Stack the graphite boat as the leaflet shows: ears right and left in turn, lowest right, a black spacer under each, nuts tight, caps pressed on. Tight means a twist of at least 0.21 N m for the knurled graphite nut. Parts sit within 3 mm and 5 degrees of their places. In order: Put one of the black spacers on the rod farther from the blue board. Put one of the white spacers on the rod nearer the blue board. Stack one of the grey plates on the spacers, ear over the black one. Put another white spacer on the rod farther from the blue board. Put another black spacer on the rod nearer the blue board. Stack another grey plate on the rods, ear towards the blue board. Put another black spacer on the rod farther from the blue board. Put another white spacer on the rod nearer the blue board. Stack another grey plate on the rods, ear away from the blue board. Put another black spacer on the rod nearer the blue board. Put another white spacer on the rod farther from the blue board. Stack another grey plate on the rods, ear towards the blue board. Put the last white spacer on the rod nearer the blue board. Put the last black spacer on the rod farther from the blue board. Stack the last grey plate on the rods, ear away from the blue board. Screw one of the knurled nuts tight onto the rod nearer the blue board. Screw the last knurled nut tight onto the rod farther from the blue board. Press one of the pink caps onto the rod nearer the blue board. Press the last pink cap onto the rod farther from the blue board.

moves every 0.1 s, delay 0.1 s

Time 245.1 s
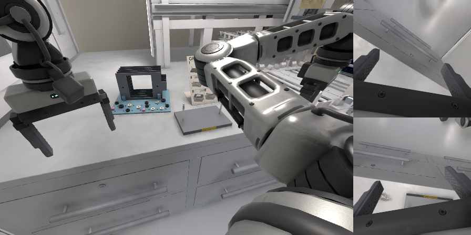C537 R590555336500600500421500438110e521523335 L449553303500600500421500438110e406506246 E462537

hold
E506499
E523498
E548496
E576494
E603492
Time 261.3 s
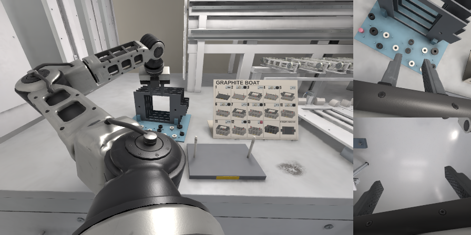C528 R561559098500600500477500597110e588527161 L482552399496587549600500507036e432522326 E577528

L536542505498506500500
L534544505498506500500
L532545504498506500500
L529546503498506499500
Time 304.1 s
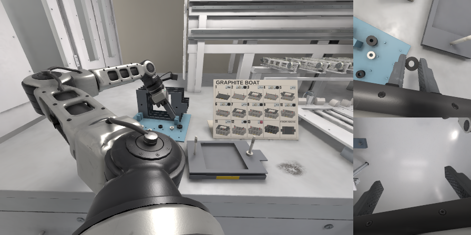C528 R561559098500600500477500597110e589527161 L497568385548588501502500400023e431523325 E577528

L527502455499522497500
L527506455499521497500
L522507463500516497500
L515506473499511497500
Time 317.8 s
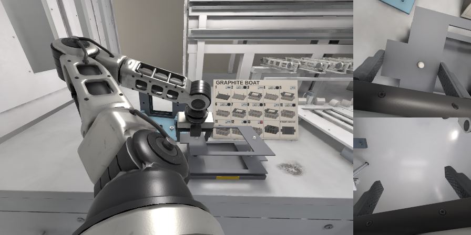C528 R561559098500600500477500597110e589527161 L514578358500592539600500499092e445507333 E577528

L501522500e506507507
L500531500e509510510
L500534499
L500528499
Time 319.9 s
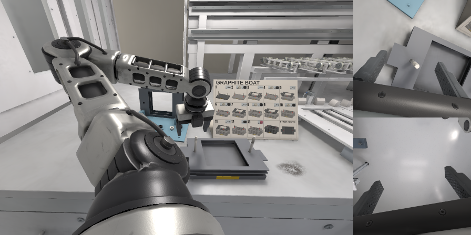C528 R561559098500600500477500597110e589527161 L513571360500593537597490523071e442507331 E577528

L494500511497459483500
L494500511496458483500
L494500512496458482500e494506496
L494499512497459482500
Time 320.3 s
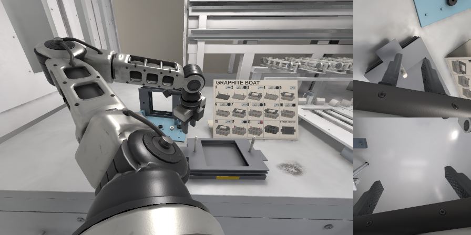C528 R561559098500600500477500597110e588527161 L510571365503594533561472574035e440508329 E577528

L494499512497459483500
L495500512496458483500
L495500512496458483500
L494499512495458484500
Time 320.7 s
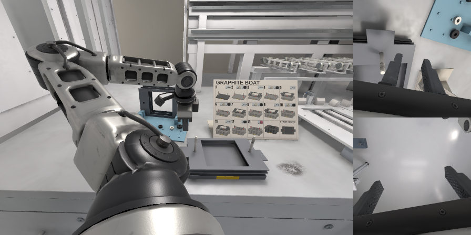C528 R561559098500600500477500597110e588527161 L508570370508595532498469595035e437509327 E577528

L494499512494458485500
L494500512493458486500e499504501
L494500511493458486500
L494500511492458486500
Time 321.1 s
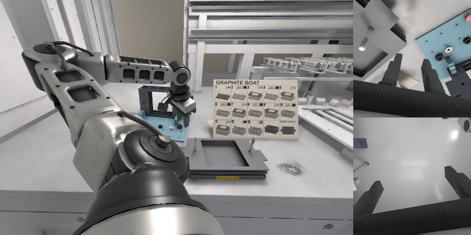C528 R561559098500600500477500597110e588527161 L505570376510595528430487570035e436511326 E577528

L494500511492458487500
L495500511492458487500
L495499512493458486500
L494499512493458486500
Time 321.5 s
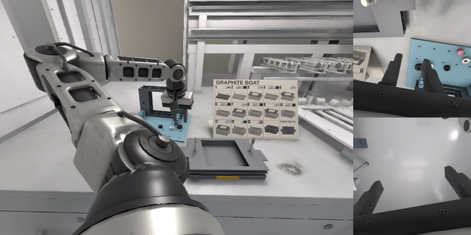C528 R561559098500600500477500597110e588527161 L503570381513596524402510515035e436510326 E577528

L493500512492458486500
L488502513492458487500e497503498
L480505515491457487500
L467509516490458488500
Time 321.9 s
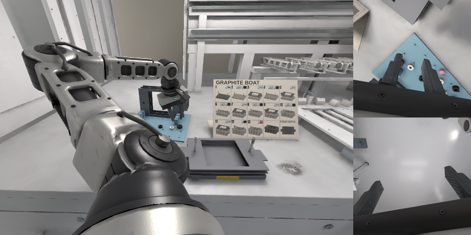C528 R561559098500600500477500597110e588527161 L499570386517596523412525460035e435510326 E577528

L457513517490459489500
L452515518490460490500
L450515519489460490500
L450515518489460490500
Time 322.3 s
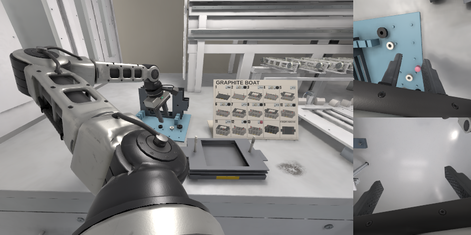C528 R561559098500600500477500597110e589527161 L482575393520596520458527413035e432512322 E577528

L450516518489461490500
L450516518489461491500
L452516518489462491500
L461519515492469493500
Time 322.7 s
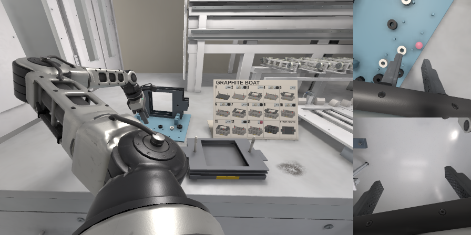C528 R561559098500600500477500597110e589527161 L460582401524596517519512403035e431516323 E577528

L471523511494477495500
L483524507497487497500
L494522503499495499500
L499514500
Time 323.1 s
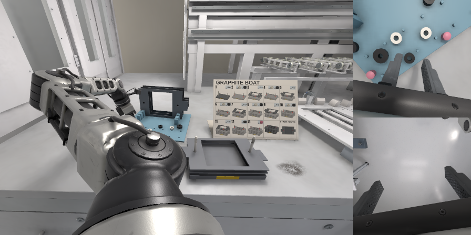C528 R561559098500600500477500597110e589527161 L447593406527595516553499415035e432524327 E577528

hold
hold
hold
L500507500
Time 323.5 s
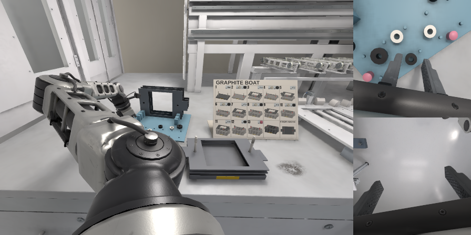C528 R561559098500600500477500597110e588527161 L447595406527595517553500415035e432525327 E577528

L500515500
L501518501
L500516501
L500509500
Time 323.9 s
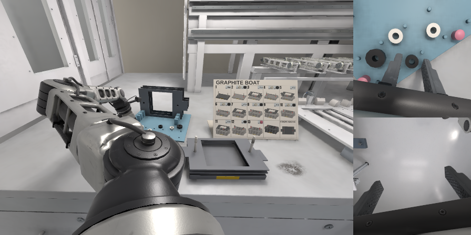C528 R561559098500600500477500597110e589527161 L447601406527595517553500415035e432527328 E577528

L500503500
hold
L500500500500500500465
hold
hold
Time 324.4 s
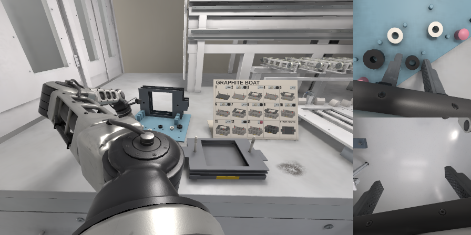C528 R561559098500600500477500597110e588527161 L447603406527595517553500415023e432529328 E577528

hold
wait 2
L500489500
L502477499
L513468494500504500500
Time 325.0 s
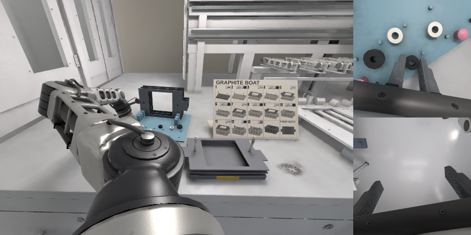C528 R561559098500600500477500597110e589527161 L447599406527595517553500415023e432526327 E577528

L525465488500509500500
L536470483499513501500
L543477480499516501500
L547480478499517501500
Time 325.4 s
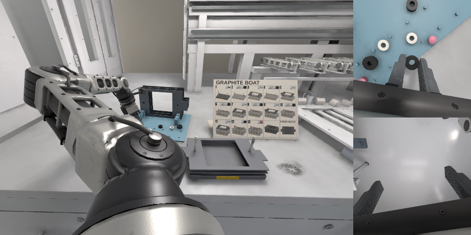C528 R561559098500600500477500597110e589527161 L459586400527595512540500409023e431517324 E577528

L547480478500517500500
L547480478500517500500
L547481478499517500500
L548483478499517500500
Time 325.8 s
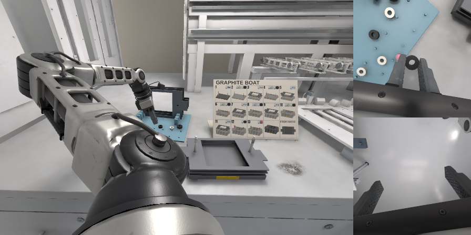C528 R561559098500600500477500597110e589527161 L477578392528596506519501402023e433513324 E577528

L548485479499516500500
L549488480499514500500
L550490480499513500500
L551493480500512500500
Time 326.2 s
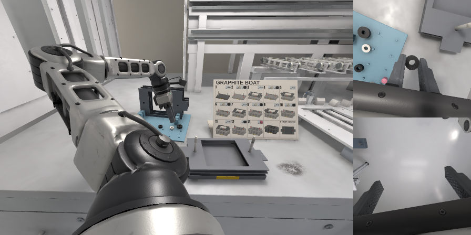C528 R561559098500600500477500597110e589527161 L498572383528596498495500400023e437511328 E577528

L551495481500511499500
L551498482500510499500
L552500483500509499500
L552501483500508499500
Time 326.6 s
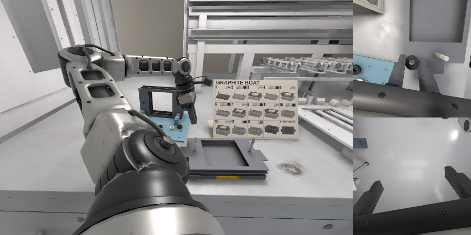C528 R561559098500600500477500597110e589527161 L520569375528596493479499402023e446511337 E577528

L552501483500508498500e531521524
L552501483499508498500
L552501483500508499500
L552502483500508499500
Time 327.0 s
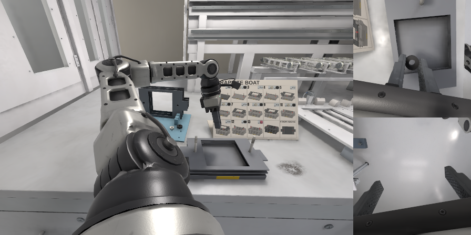C528 R561559098500600500477500597110e589527161 L543570367528595489466499406023e460520347 E577528

L550501483500508499500
L540501486500506499500
L529500490500504499500
L515499495
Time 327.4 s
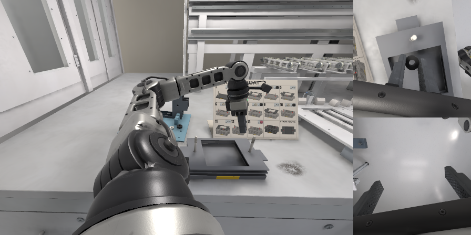C528 R561559098500600500477500597110e588527161 L565570360527595486456499410023e483538354 E577528

L504500498500501500500
L500500500
hold
L501500500
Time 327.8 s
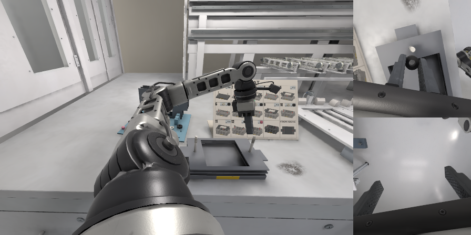C528 R561559098500600500477500597110e589527161 L567570359527595485454500411023e484539354 E577528

L504501498
L508503496
L510504494
L510504495
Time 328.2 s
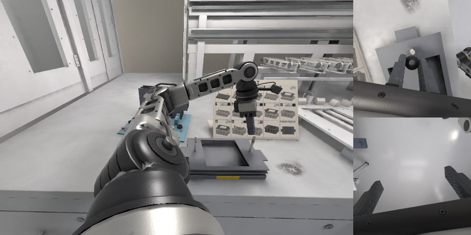C528 R561559098500600500477500597110e589527161 L569571358528595485454500411023e486540354 E577528

L506504497
L502506499
L500507500
L500508500
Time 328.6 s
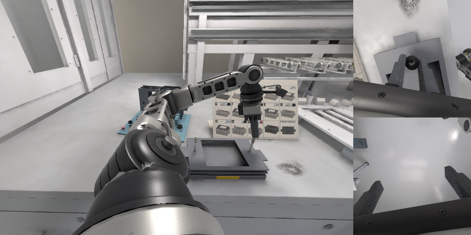C528 R561559098500600500477500597110e588527161 L572573357527595485454500411023e489542354 E577528

L500513500
L499521500
L500531500500500499500
L500537500
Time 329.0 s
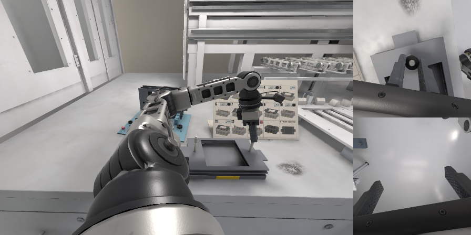C528 R561559098500600500477500597110e588527161 L572579357527595485454499411023e487542354 E577528

L499531500
L500519500
L500508500
L500502500500500500514
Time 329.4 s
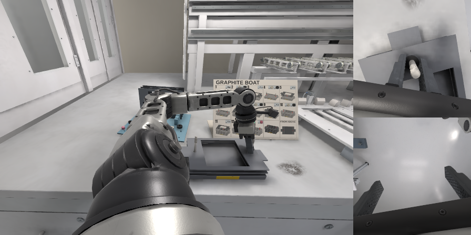C528 R561559098500600500477500597110e588527161 L572591357528595485454500411023e485543354 E577528

L500500500500500500513
hold
hold
L500500500
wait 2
L500490500
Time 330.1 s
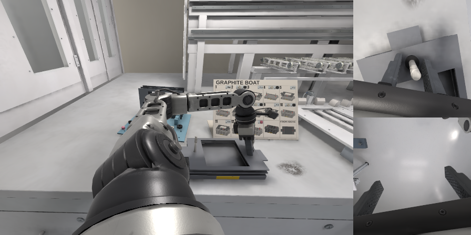C528 R561559098500600500477500597110e588527161 L572592357528595485454500411036e485543354 E577528

L500477500
L500463500
L498455501501502501500
L488462506503510501500
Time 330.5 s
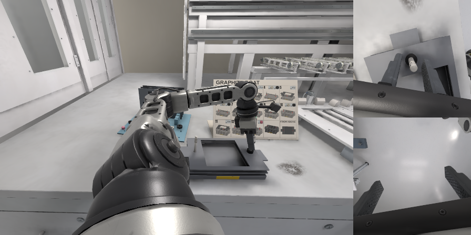C528 R561559098500600500477500597110e589527161 L572583357528595486454500411036e486542354 E577528

L477477511505520502500
L464492517507530503500
L456501522509537504500
L452505524510541505500
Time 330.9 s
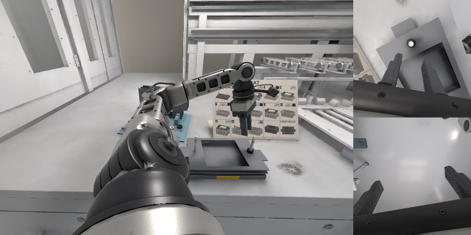C528 R561559098500600500477500597110e588527161 L562572361522597486432505427036e482538354 E577528

L452505524510542505500
L452505524510542504500e471474492
L452505525510541504500
L452505525510541504500
